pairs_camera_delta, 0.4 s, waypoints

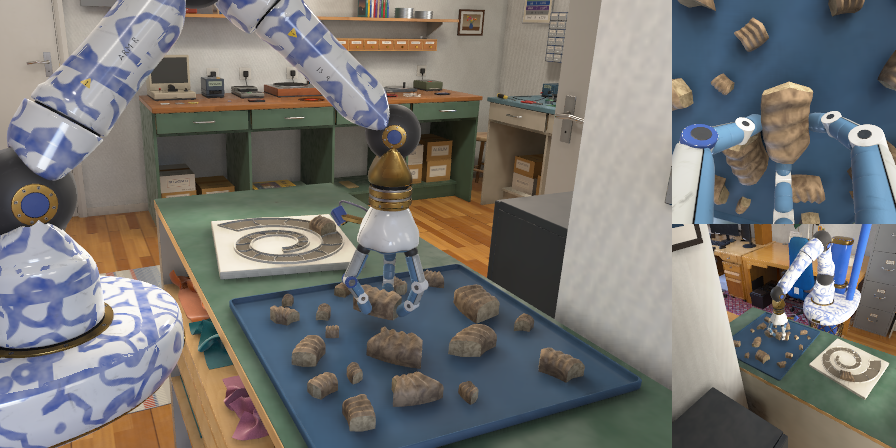R 73 115 891, -1 95 32, 93 -11 35, 45, tips 0 -31 146, 28 17 146, -25 14 145. Base. Camera 441, 2 -95 -32

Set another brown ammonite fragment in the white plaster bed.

position x=-8 y=-41 z=+12 rotation rx=+0.1 ry=-14.5 rz=-4.8 grip=-14 thumb thumb_x=+0 thumb_y=+9 thumb_z=-3 index index_x=-12 index_y=-8 index_z=-5 middle middle_x=+10 middle_y=-4 middle_z=-3 | base forward=+0 left=+0 turn_left=+0.0
